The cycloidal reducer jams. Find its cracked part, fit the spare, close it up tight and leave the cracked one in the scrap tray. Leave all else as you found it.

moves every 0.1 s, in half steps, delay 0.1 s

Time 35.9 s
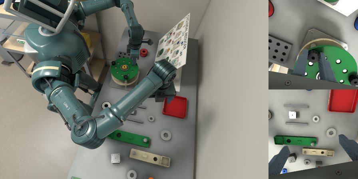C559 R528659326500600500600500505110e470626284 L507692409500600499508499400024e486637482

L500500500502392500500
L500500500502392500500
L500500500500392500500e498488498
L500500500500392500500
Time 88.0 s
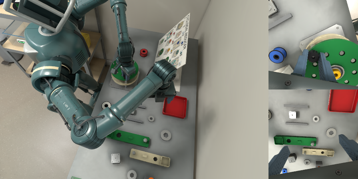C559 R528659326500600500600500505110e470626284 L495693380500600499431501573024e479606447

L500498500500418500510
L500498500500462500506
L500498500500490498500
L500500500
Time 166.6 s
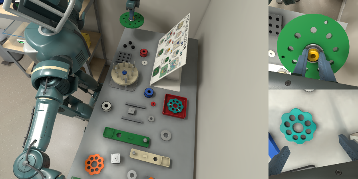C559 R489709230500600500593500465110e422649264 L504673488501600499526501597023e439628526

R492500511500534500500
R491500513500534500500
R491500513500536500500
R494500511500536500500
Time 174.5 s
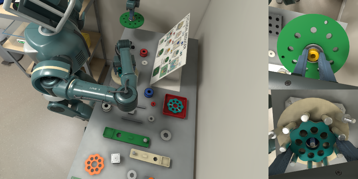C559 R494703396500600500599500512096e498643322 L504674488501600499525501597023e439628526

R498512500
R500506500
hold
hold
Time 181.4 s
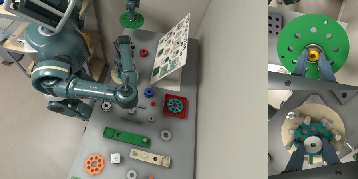C559 R494698398500600500568500573039e499642324 L504674488501600499525501597023e439628526

R498520500
R500516500
R500512498
hold
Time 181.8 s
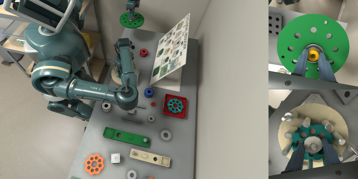C559 R494702399500600500568500573039e499644324 L504674488501600499526501597023e439628526

R500502500
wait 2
R500500500500500500510
R500500500500500500511
hold
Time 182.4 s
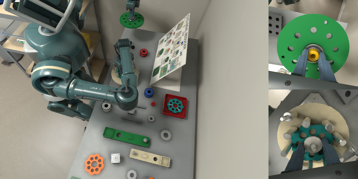C559 R494702398500600500568500573041e499644324 L504674488501600499526501597023e439628526

hold
hold
R500478500
R500454500500500500496
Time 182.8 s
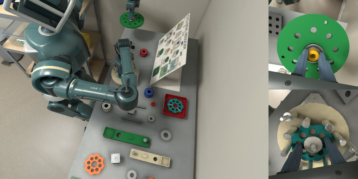C559 R494702398500600500568500573050e499644324 L504674488501600499525501597023e439628526

R498442498500502500500
R503440495500504500500
R523450476498506500500
R544468454498510502500
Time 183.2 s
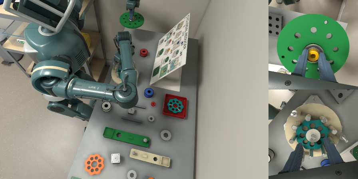C559 R495689397501600500569499572046e498639323 L504674488501600499525501597023e439628526

R560486437500510502500
R568498428500510500500
R570504426500510500500
R568510428500510500500
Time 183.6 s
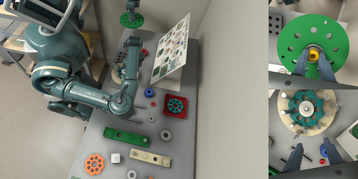C559 R508687383500600500575500566046e494638312 L504674488501600499526501597023e439628526

R567522430500510498500e478508457
R565530431500510498500
R564536433500510500500
R564542433498508500500
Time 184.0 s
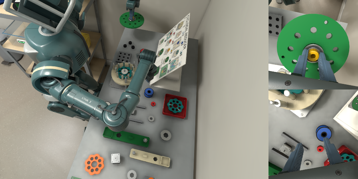C559 R523692367500600501580500561046e489641301 L504674488501600499526501597023e439629526

R562546437
R555550442
R537566460
R518578481
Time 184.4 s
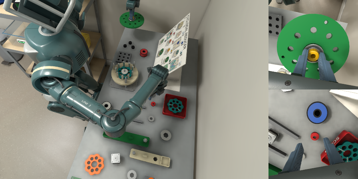C559 R536703354500600500581500558046e487646297 L504673488501600499526501597023e439629526

R505552495
R500516498
hold
hold
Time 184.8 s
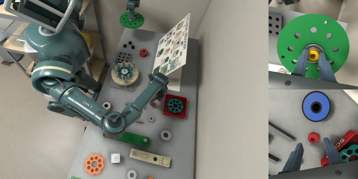C559 R537712352500600499581500559046e487651297 L504673488501600499525501597023e439629526

R500524502502500500492
R500546502
R498546500
R500532500
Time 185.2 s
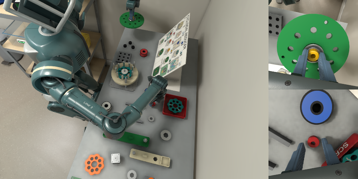C559 R537718353500600500581500559038e487653297 L504674488501600499526501597023e439629526

R498516500
hold
R500500498
hold
R500500500500502500482
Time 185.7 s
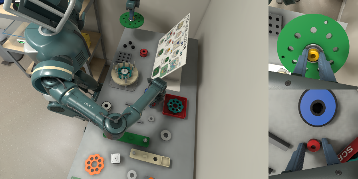C559 R537722352500600500581500559038e487655298 L504674488501600499526501597023e439629526

hold
hold
hold
hold
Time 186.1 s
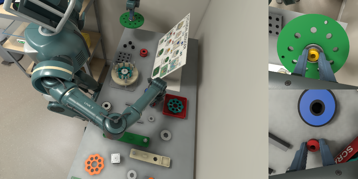C559 R537722353500600500582500558027e487655298 L504674488501600499525501597023e439629526

R500500500500500500492
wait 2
R500464498
R500430500500504500500
R493412507500508500500e501456496
R484410517500510500500
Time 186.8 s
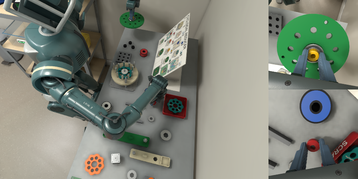C559 R537714352500600500582500557027e487652297 L504674488501600499526501597023e439629526

R467422534498510500500
R449438553498510500500
R438450565500510502500
R435454570502510502500
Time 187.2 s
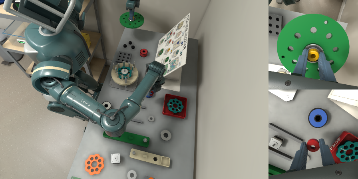C559 R530697360501600500586499550027e487644298 L504674488501600499526501597023e439629526

R432460572500510500500
R430468574500510500500
R430480576500510500500
R429490578502510502500
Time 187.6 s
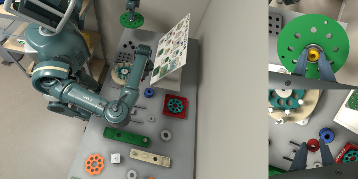C559 R515688376501600500590499543027e491639305 L504674488501600499525501597023e439629526

R427496579502510500500
R430504576500510500500
R443526560500510500500e518498555
R461544541502510500500
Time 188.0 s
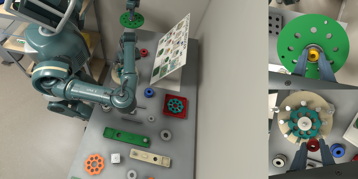C559 R499687394501600500593500536027e497637319 L504674488501600499526501597023e439629526

R480532520
hold
R500500500500502500500
hold
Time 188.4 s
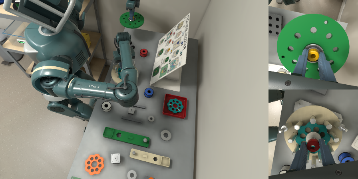C559 R493693399501600500595499532027e498638324 L504674488501600499526501597023e439628526

hold
hold
hold
R500516498
R500530498
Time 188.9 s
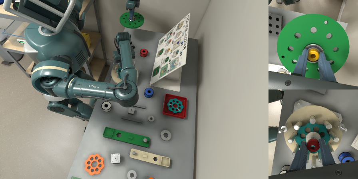C559 R494693399501600500595499531027e498638325 L504674488501600499525501597023e439628526

R500528500
R500518500
R500514498
hold
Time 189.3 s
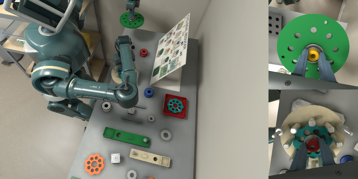C559 R494699399501600500595499531027e499641325 L504674488501600499525501597023e439628526

hold
hold
R498504498
R498510498
R498512498
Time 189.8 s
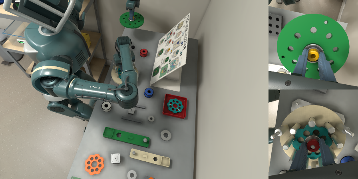C559 R494700399501600500595499531027e499642324 L504674488501600499525501597023e439628526

R498510498
hold
hold
hold
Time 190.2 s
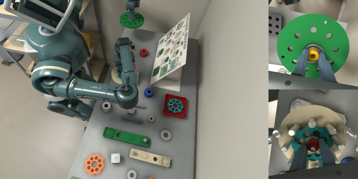C559 R494701399501600500595499531027e499643324 L504674488501600499525501597023e439628526

R498500498500500502510
R498500498500500500511
hold
R500498502500500500500
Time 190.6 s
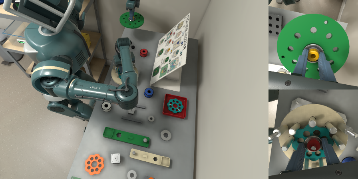C559 R494701399501600500595499531038e499643324 L504674488501600499526501597023e439628526

hold
R500500500
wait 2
R500478500
R500454498500500500540
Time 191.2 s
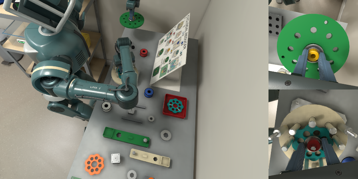C559 R494701399500600500595500531038e499643324 L504674488501600499526501597023e439628526

R497438493500508500540
R495434483500514500540
R488456451498520500540
R478484416498524502540
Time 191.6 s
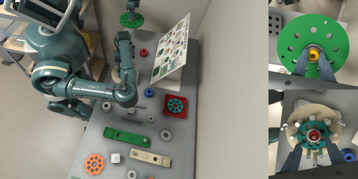C559 R493689397500600501597499526056e498636322 L504674488501600499526501597023e439628526

R473498399500526500540
R472502394500526500537e448500396
R478504396500526500500
R484506397500524502500
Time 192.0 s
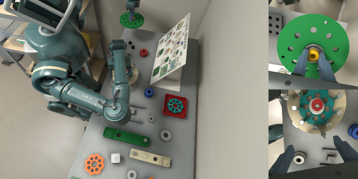C559 R488687377501600500600499507092e489636302 L504674488501600499526501597023e439629526

R488510396500524502500
R495514395498526500500
R499516394498526500500
R499516394500526502500
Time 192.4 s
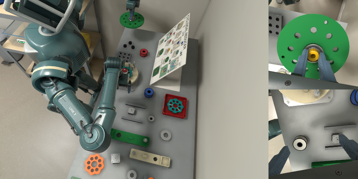C559 R485689354501600500599499487110e471640280 L504674488501600499526501597023e439629526

R497516395500526502500
R494514397498524500500
R486514397498524500500
R477516400498526500500
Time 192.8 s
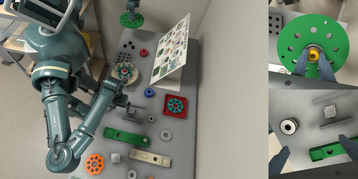C559 R484692330500600501595500468110e445645267 L504674488501600499526501597023e439629526

R466516403498526500500
R458514406500524500500e378518500 Le500498500
R456514405500524500500
R456516405498526500500
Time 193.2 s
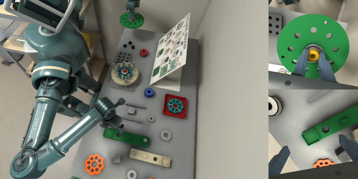C559 R477696308500600500587500451110e417649264 L504673488501600499526501597023e439628526

R454516405498526500500
R456514405500526500500e411512529
R456514405500526502500e427510528
R457520408498526502500e442506527
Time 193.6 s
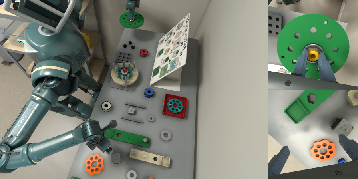C559 R467699287501600501575500434110e394652269 L504674488501600499525501597023e439628526

R469542432498526500500e461502521
R481560462500522500500e477500512
R491544482500514500500e493500505
Re498502502
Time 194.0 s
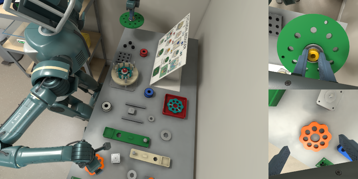C559 R460708272500600501562500421110e385652274 L504674488501600499525501597023e439629526

hold
hold
hold
hold
R502522500
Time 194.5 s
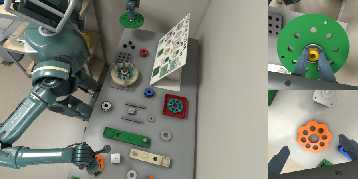C559 R460710272500600500560500420110e385653274 L504674488501600499526501597023e439629526

R504542501500502500500
R502546500
R500540500e504508499
R500532500
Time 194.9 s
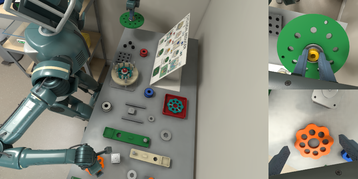C559 R460717272500600500559500419110e386652273 L504674488501600499526501597023e439629526

R500522500
hold
R500502500
hold
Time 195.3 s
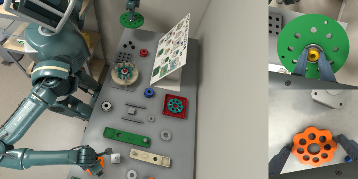C559 R460722272500600500559500419110e386653273 L504674488501600499526501597023e439628526

hold
R498500500500500500482
hold
R500500500
hold
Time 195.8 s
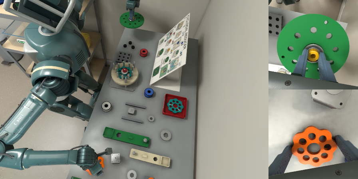C559 R460722272500600500559500419096e386653273 L504674488501600499525501597023e439628526

hold
R500500500500500500495
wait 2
R500468500
R500434500
R503418507e498500502
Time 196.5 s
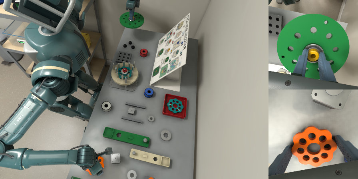C559 R460719272500600500559500419096e386653273 L504674488501600499525501597023e439628526

R507418518e507506497
R518436540
R532460566
R539476581
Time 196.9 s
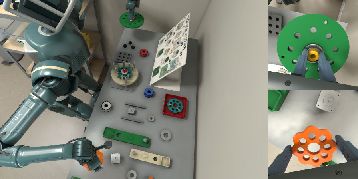C559 R462702276501600500559500419096e387653272 L504673488501600499526501597023e439628526

R541482590
R542484594e585496472
R545486593e597494475
R545486593e606490481
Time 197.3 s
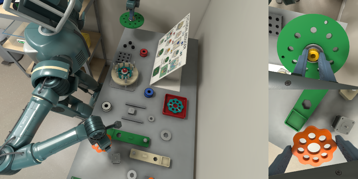C559 R471698296500600500559500419096e403651266 L504674488501600499525500597023e439628526

R542486594
R538484593
R536484593
R528484595
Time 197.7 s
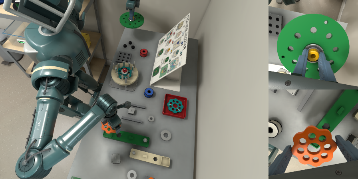C559 R481694316500600500559500419096e428648264 L504674488501600499526500597023e439628526

R517486597
R508486602500498500500e614474541
R504486603
R502484600
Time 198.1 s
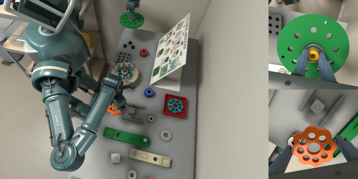C559 R485691339500600500560500420096e455643271 L504673488501600499525500597023e439628526

R502484600
R506486601
R508488602
R514492601e572478596
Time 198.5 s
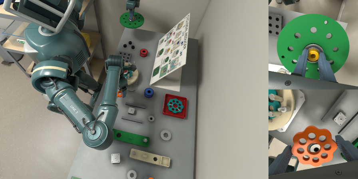C559 R486688361500600499560500420096e478638287 L504673488501600499526500597023e439628526

R520496602
R523498600
R525502597
R525510591
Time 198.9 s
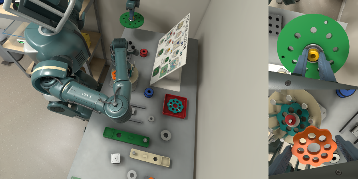C559 R490686384500600499560500420096e493634309 L504674488501600499525500597023e439628526

R521516578
R514510544
R505504513
hold
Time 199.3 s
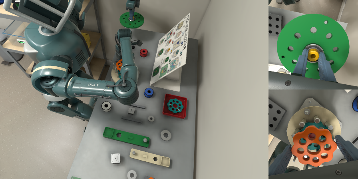C559 R495689400500600499560500420096e498635326 L504674488501600499525501597023e439628526

R500500498
hold
hold
R500518498
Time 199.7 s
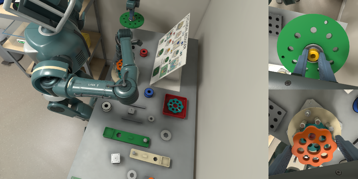C559 R495689400500600500560500420096e498635325 L504674488501600499526501597023e439628526

R500538498
R500538498
R500528500
R500526500
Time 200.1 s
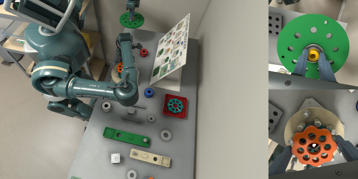C559 R495696400500600500560500420096e499638325 L504674488501600499525501597023e439628526

R500526500
R500520500
R498516498
hold
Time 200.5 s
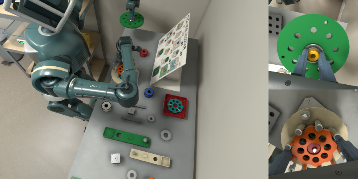C559 R495701400500600500560500420096e499641326 L504674488501600499525501597023e439628526

R500502500
hold
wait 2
R500502500500500500510
R500500500500500500506
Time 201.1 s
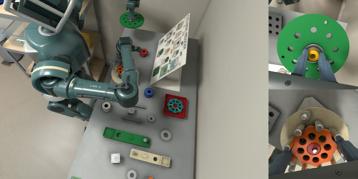C559 R495701400500600500560500420096e499642326 L504674488501600499525501597023e439628526

hold
hold
R500498500500500500504
hold
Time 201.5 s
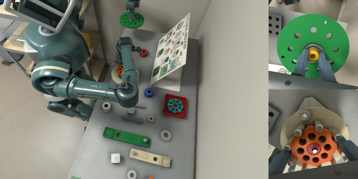C559 R495701400500600500560500420102e499642326 L504674488501600499525501597023e439628526

hold
hold
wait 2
R500478498
R500454498 L500498492
